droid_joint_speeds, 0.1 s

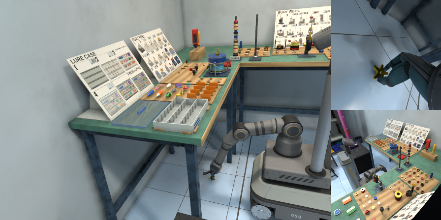R joints -11 90 -4 69 -68 36 143, 511 -36 36, 0 -1 -100, 36 -93 1, 10, tips 13 24 104, 13 54 105, 6 37 54. Torso joints 11. Base. Camera 177 1272 1223, 40 -82 -42, -91 -39 -11

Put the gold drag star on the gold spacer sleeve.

[0.00, 0.00, 0.00, 0.00, 0.00, 0.00, 0.00, 1.00, 0.000, 0.000, 0.000, 0.000, 0.000, 0.000, 0.000, 0.000, 0.000, 0.000, -0.241, -0.112, 0.00]
